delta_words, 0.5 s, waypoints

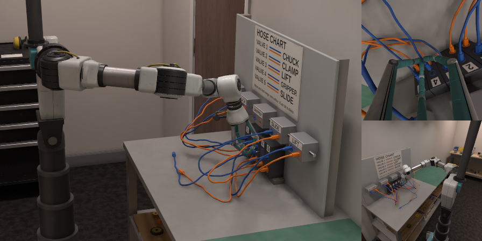R 259 918 2134, 26 96 8, 66 -24 71, 2, tips 0 -4 199, 11 4 198, -5 3 198. Base. Camera 1025, 0 34 94, 100 -1 0

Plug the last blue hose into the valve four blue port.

R right 11 away 3 tipaway 0 close 2t500504499i486494494m506498498 B500500500
